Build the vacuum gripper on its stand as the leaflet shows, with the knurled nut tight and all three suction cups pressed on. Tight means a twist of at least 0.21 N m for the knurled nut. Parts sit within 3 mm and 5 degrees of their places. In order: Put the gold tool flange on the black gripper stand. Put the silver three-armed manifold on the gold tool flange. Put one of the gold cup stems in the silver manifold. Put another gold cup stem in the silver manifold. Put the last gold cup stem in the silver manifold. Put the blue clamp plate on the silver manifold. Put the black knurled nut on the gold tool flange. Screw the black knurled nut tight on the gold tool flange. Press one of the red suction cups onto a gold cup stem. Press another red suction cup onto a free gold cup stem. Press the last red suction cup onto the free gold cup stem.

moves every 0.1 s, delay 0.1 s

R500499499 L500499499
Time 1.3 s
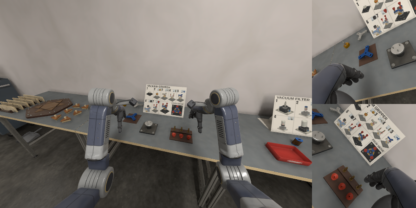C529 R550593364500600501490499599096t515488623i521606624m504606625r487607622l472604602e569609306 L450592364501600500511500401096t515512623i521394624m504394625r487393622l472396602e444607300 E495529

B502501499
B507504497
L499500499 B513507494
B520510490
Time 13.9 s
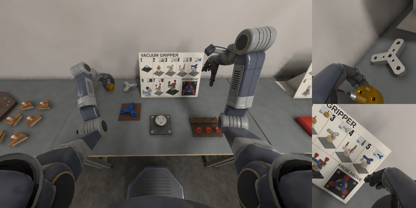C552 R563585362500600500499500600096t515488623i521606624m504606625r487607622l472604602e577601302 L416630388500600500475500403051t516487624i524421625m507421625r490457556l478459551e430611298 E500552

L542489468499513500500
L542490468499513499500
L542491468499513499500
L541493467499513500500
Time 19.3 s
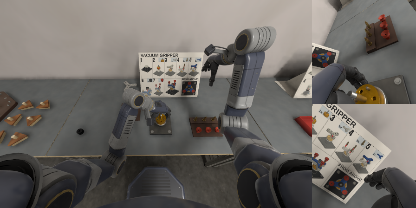C552 R563586362500600500499500600096t515488623i521606624m504606625r487607622l472604602e576601303 L503629325500600500408500460063t516493625i524414625m506414626r490457556l478459552e450631270 E500552

Lt499503500r500500504
L499498498t499504500i500496500m500496500r500500502l501500502
L499486498t500511499i500488499m500487500r500500502
L499471499501499500500t500511499r500500502
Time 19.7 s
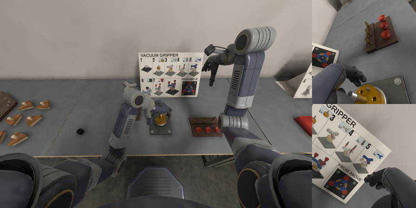C552 R563586362500600500499500600096t515488623i521606624m504606625r487607622l472604602e576601303 L503629325500600499408500460081t515501625i524405625m506406626r490459562l478460556e450631271 E500552

L496459501500496500500r500500502l500500502
L493452504500493500500r500500502
L491450509500492500500l500500502
L488450515500492500500e491467547
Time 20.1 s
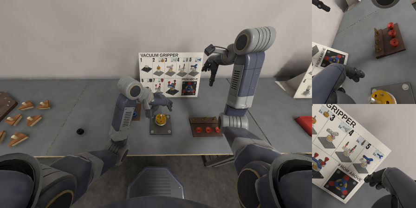C552 R563586362500600500499500600096t515488623i521606624m504606625r487607622l472604602e576601303 L502612326500600499411500455096t515512623i524394624m506394626r490459565l478460558e453625282 E500552

L483453521500492500500r500501501e470461549
L477458526500491500500e464459542
L474465530499491500500e464461531
L472471533500492500500e462464523
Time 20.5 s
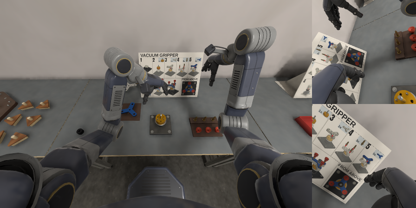C552 R563586362500600500499500600096t515488623i521606624m504606625r487607622l472604602e576601303 L494590337500600499418500442096t515512623i524394624m506394626r490460566l478461559e441604305 E500552

L470477536500492500500e459467515
L468483538500492499500e458470508
L467491540501492499500e461474502
L467498540501492500500e473483500
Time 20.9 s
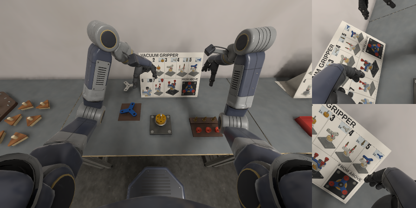C552 R563586362500600500499500600096t515488623i521606624m504606625r487607622l472604602e576601303 L482582351500600499425499434096t515512623i524394624m506394626r490460566l478461559e427593309 E500552

L467503540501491500500e485491499
L467508540501491500500e491495498
L468513539501492500500e493497498
L469518538501492500500
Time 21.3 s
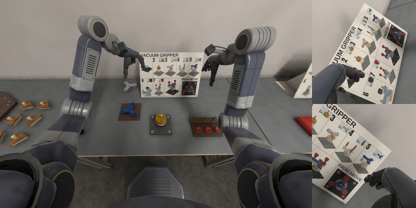C552 R563586362500600500499500600096t515488623i521606624m504606625r487607622l472604602e576601302 L466584372500600499435499424096t515512623i524394624m506394626r490460566l478461559e417587308 E500552

L471523537500492500500
L472526536501492500500
L474531532501492500500
L475536528501491501500
